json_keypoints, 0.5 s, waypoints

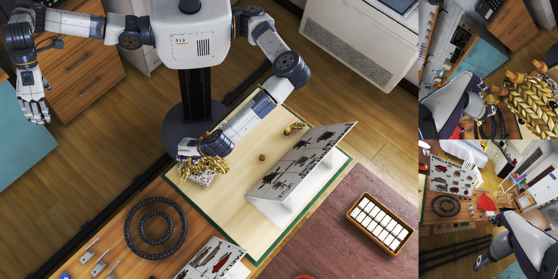R 416 -466 520, 0 0 -100, 100 0 0, 96, tips 15 -12 123, 21 106 124, 4 106 125, -13 107 122, -28 104 102. L 514 -60 217, 19 -19 -96, 60 80 -4, 17, tips 15 -24 124, 15 -69 125, 6 -43 74, -10 -39 65, -22 -39 59. Base. Camera 1119 -25 1636, -43 3 -90, 10 99 -1
{"right": {"points": [416.0, -466.5, 639.8, 358.0, -466.5, 519.8, 474.0, -466.4, 519.8], "thumb": [14.9, -12.0, 123.1], "index": [21.1, 105.6, 124.2], "middle": [4.0, 106.2, 125.3], "ring": [-12.5, 106.7, 121.6], "little": [-28.1, 104.4, 102.2]}, "left": {"points": [492.0, -37.2, 332.3, 525.4, -45.1, 215.8, 503.2, -74.6, 217.3], "thumb": [15.0, -24.4, 124.2], "index": [15.2, -69.2, 125.4], "middle": [6.4, -43.4, 74.0], "ring": [-10.2, -39.4, 65.3], "little": [-21.5, -39.0, 59.4]}, "base": [0.0, 0.0, 0.000]}

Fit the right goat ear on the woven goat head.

{"right": {"points": [415.7, -466.4, 639.9, 357.7, -466.4, 519.9, 473.7, -466.3, 519.9]}, "left": {"points": [479.1, -2.7, 391.5, 513.2, -9.7, 275.0, 489.5, -41.2, 276.6], "thumb": [15.0, -21.4, 124.2], "index": [15.2, -72.1, 125.4], "middle": [6.4, -43.4, 74.3], "ring": [-10.1, -40.4, 66.1], "little": [-21.2, -39.1, 59.6]}, "base": [-0.1, 0.1, 0.001]}
